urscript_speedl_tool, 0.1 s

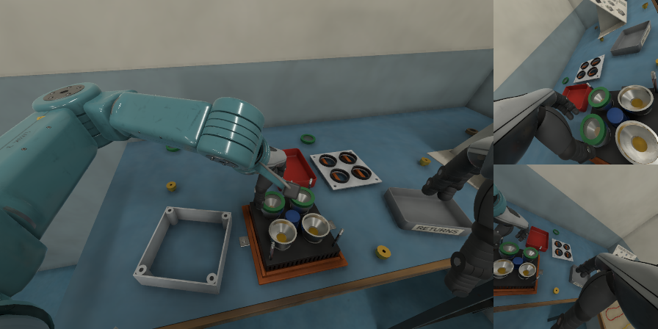R 208 188 116, 0 100 0, 46 0 89, 96, tips 15 -12 123, 21 106 124, 4 106 125. L 46 329 290, 0 100 0, -50 0 -87, 62, tips 15 -8 125, 21 -85 126, 4 -85 125. Base. Camera 438, 0 66 75, 100 0 0

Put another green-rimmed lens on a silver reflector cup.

speedl(in_tool([0.000, 0.000, 0.000, 0.00, 0.00, 0.00]), a=5) # right
rq_move(0) # right
set_thumb([0.000, 0.000, 0.000]) # right
set_index([0.000, 0.000, 0.000]) # right
set_middle([0.000, 0.000, 0.000]) # right
speedl(in_tool([-0.228, -0.055, -0.024, 0.03, -0.01, 0.23]), a=5) # left
rq_move(59) # left
set_thumb([0.000, 0.000, 0.000]) # left
set_index([0.000, 0.000, 0.000]) # left
set_middle([0.000, 0.000, 0.000]) # left
set_base([0.000, 0.000, 0.00])
